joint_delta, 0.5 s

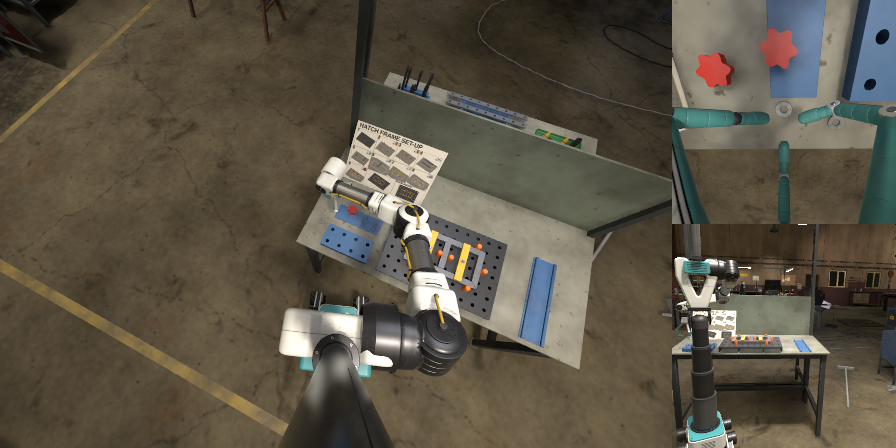R joints 62 4 -91 66 65 -77 -66, 595 71 864, 0 0 -100, -66 76 0, 42, tips 0 -27 168, 24 14 168, -24 14 167. Torso joints 543. Base. Camera 32 2 2042, 36 4 -93, 11 -99 0

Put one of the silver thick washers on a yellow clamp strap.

R471470488423490543468501t500499500i500501500m499501500 B500500500
